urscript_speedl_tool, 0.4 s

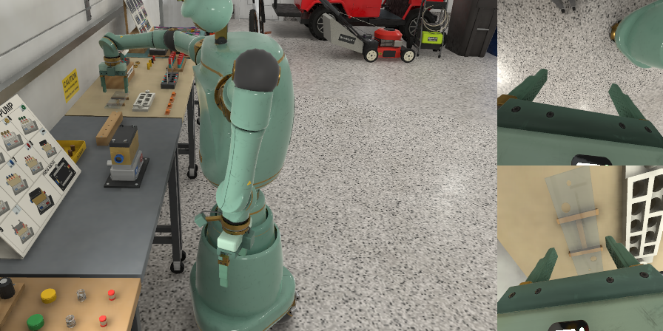R -578 655 1835, 0 100 0, 100 0 4, 86. L -7 736 800, 0 100 0, 35 0 94, 110. Base. Camera 1567, 2 49 87, 100 -4 0

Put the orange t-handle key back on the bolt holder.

speedl(in_tool([0.004, 0.004, 0.024, 0.00, 0.00, 0.00]), a=5) # right
rq_move(55) # right
speedl(in_tool([0.000, 0.000, 0.000, 0.00, 0.00, 0.00]), a=5) # left
rq_move(0) # left
set_base([0.000, 0.000, 0.000])
